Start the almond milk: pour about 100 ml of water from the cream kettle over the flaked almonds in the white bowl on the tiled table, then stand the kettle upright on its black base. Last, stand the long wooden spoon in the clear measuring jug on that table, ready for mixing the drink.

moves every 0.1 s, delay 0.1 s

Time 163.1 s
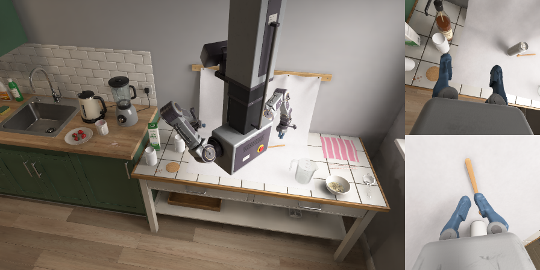C539 R645836645499600499517499401007e622729622 L489762592510567574599500487072e460682515

hold
hold
hold
hold
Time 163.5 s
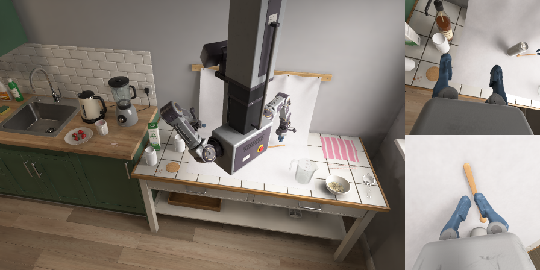C539 R645842645500600500516500401007e624734620 L489762592510567574599500487072e460682515

hold
R496507500
R492514499
R489521498500499500500
R488524498
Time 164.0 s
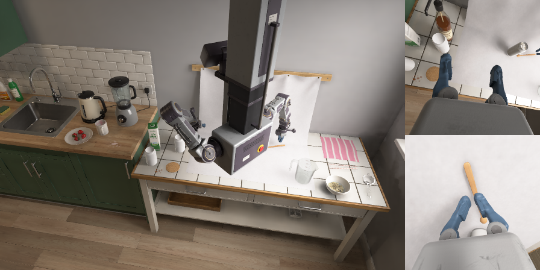C539 R645843645500600500516500401007e624735620 L489762592510567574599500487072e460682515

R490522499
R493519498
R496516499
R498514499
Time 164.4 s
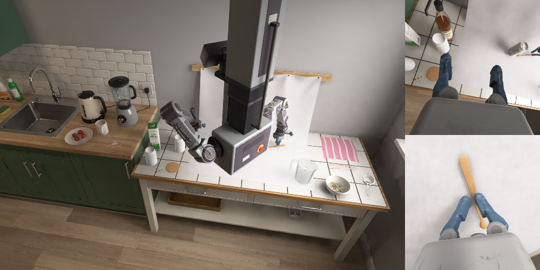C539 R641851644500600500517500401007e620743621 L489762592510567574599500487072e460682515

hold
hold
hold
hold
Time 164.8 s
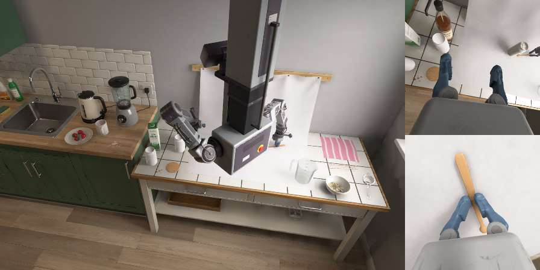C539 R641854644500600500517500401007e619745621 L489762592510567574599500487072e460682515

hold
hold
hold
R500501500
hold
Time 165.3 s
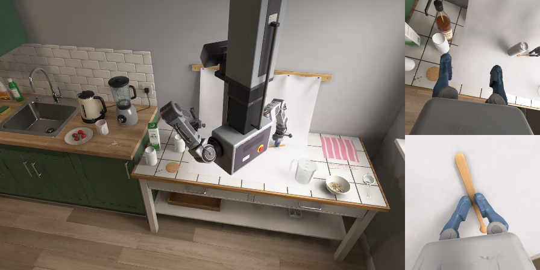C539 R641854644500600500517500401007e619745621 L489762592510567574599500487072e460682515

hold
R502501496500503500500
R504501488500509500500
R506501479500516500500
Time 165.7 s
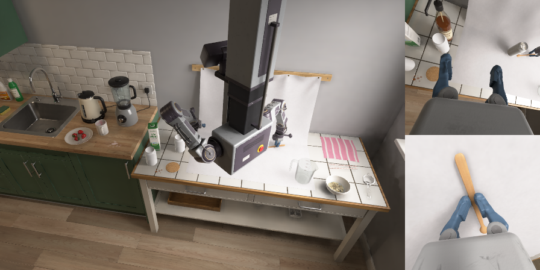C539 R641854643500600500515500401007e620745621 L489762592510567574599500487072e460682515

R506500473500520500500
R505500471500522500500
R501500470500522500500
R498501470500523500500
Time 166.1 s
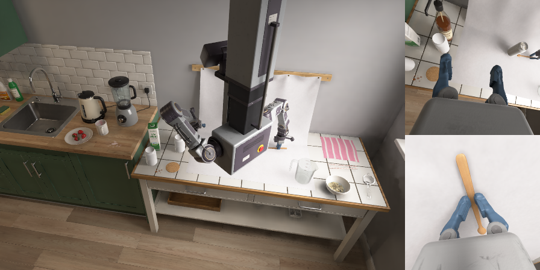C539 R643854637500600500497500400007e623743619 L489762592510567574599500487072e460682515

R496501469500523500500
R494501469500524500500
R492500468499524500500
R491500468499524500500
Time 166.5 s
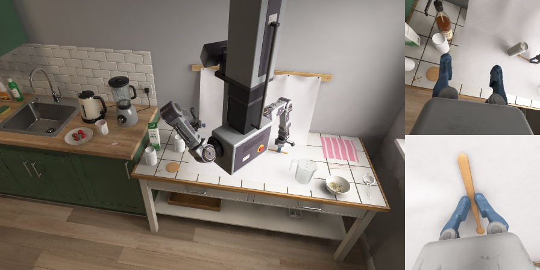C539 R642854626500600501469501405007e629740615 L489762592510567574599500487072e460682515

R490500468499524500500
R490501468500524500500
R489500468500524501500
R489500467499523501500
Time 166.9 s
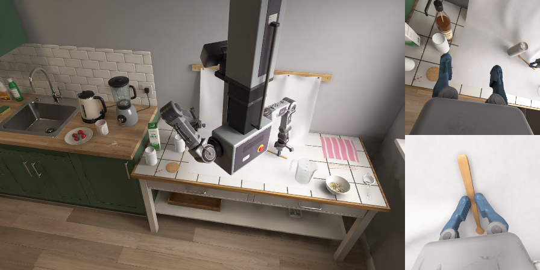C539 R639854616501600501445501417007e633738611 L489762592510567574599500487072e460682515

R489500468499522501500
R490500468499521500500
R490500468500521500500
R490500468500520500500
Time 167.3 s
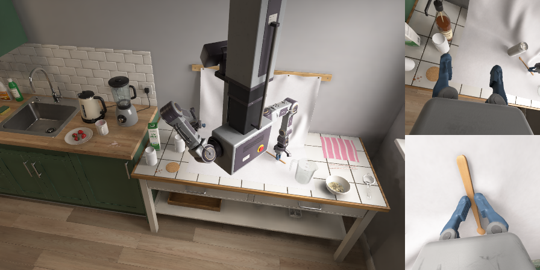C539 R635854606500600500426500432007e634738610 L489762592510567574599500487072e460682515

R491500468500519500500
R491501468499518500500
R491501468499517501500
R491500465500517501500
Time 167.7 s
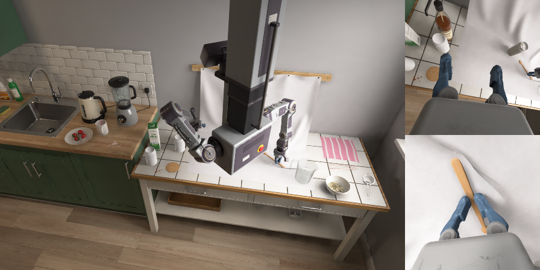C539 R632854596501600500414501449007e630741614 L489762592510567574599500487072e460682515

R490501462500517501500
R490501459500517500500
R490501458500517500500
R490501456499516500500
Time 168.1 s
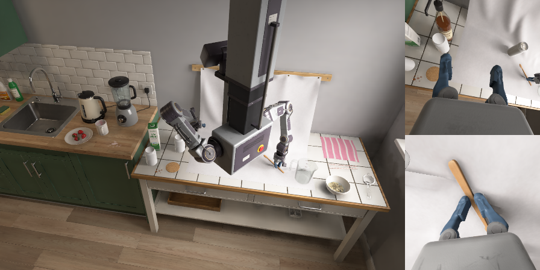C539 R629854585500600501406501466007e626748615 L489762592510567574599500487072e460682515

R490500456499514501500
R490501456499513501500
R491501457500511500500
R491501457500511500500
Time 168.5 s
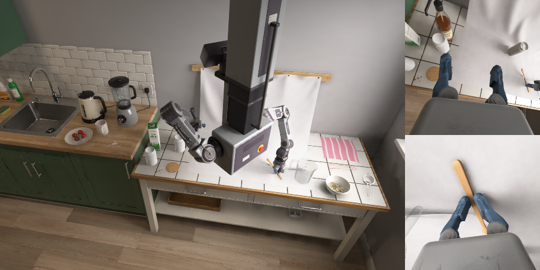C539 R627854573500600500402500480007e624756614 L489762592510567574599500487072e460682515

R492500456500510500500
R492501456500509500500
R492501456500508500500
R492501456500507500500
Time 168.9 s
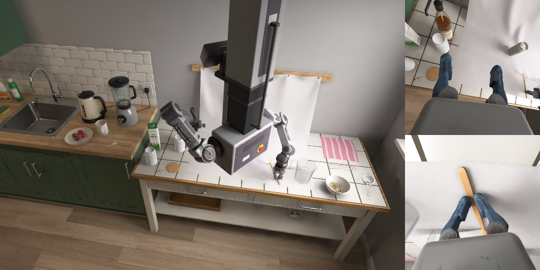C539 R624854558500600500400500492007e621770606 L489762592510567574599500487072e460682515

R491501456500507500500
R491501456500506501500
R491501457500506500500
R492500459500505500500
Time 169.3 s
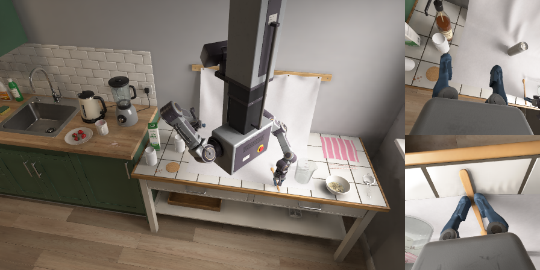C539 R621854544500600500400500500007e620779595 L489762592510567574599500487072e460682515

R492501463500505500500
R494500472
R496500483
R498501492
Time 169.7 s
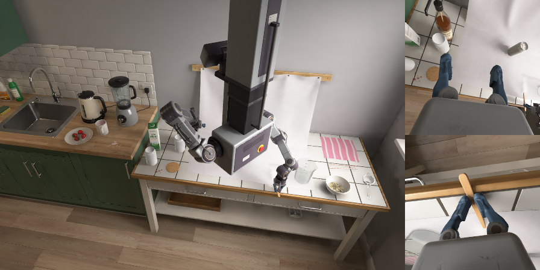C539 R619854533500600500400500505007e619784586 L489762592510567574599500487072e460682515

hold
hold
hold
hold
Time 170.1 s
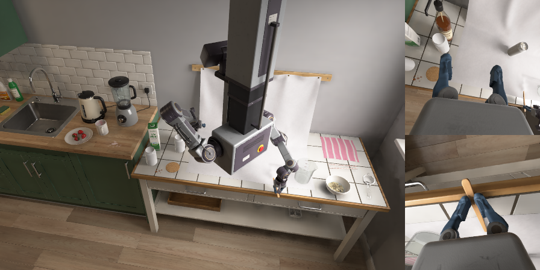C539 R619854532500600500400500505007e618784585 L489762592510567574599500487072e460682515

hold
hold
hold
hold
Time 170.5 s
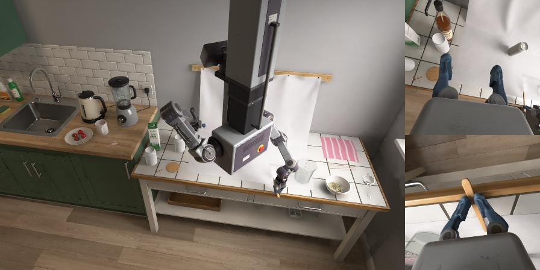C539 R619854532500600500400500505007e618784585 L489762592510567574599500487072e460682515

hold
hold
hold
hold
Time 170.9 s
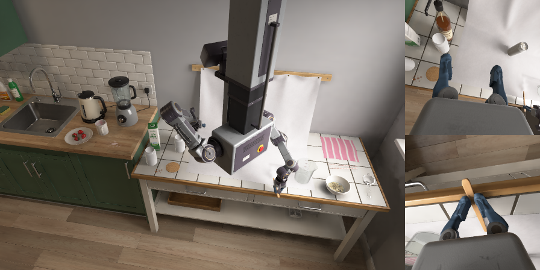C539 R619854532500600500400500505007e618784585 L489762592510567574599500487072e460682515

hold
R500496497500499500520
R500493493e505499492
R500494485499497500500e509499485
R501498481500496500500e511498481
R501503483500496500500e509499483
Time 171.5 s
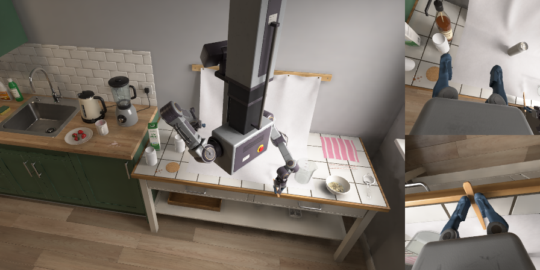C539 R619853529500600500400500503016e620784582 L489762592510567574599500487072e460682515

R501507488500497500500e506498488
R500510494
R500512497
R500509499
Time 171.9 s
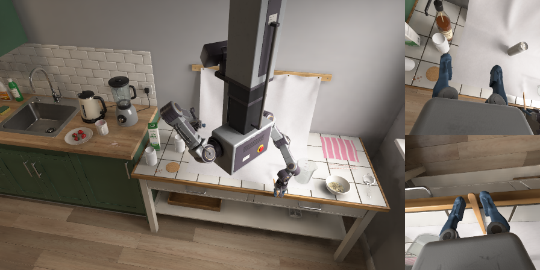C539 R619855525500600500400500500027e622784578 L489762592510567574599500487072e460682515

hold
hold
R500501500500500500473
hold
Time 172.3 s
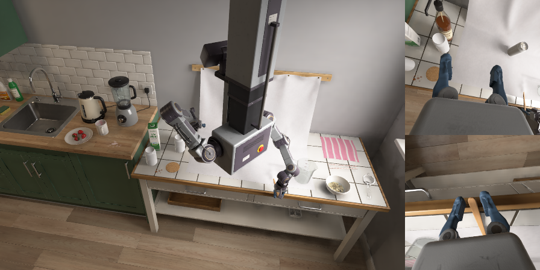C539 R619857525500600500400500500027e621784579 L489762592510567574599500487072e460682515

hold
hold
hold
hold
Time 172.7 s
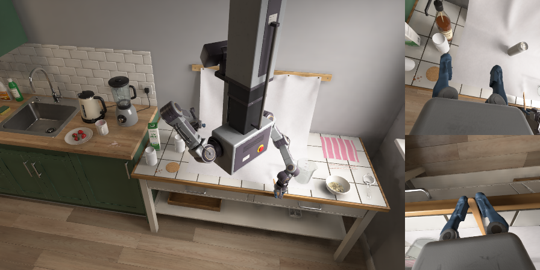C539 R619857525500600500400500500011e621784578 L489762592510567574599500487072e460682515

hold
hold
hold
hold
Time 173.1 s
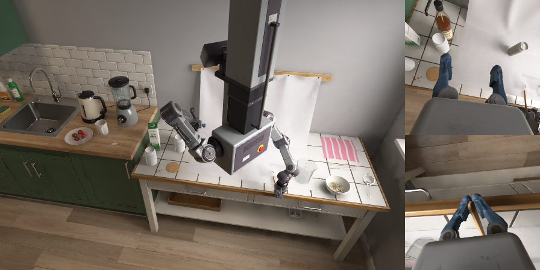C539 R619857525500600500400500500000e621784578 L489762592510567574599500487072e460682515

hold
R500499500500500500514
R500498500500500500520
hold
R500498500
hold
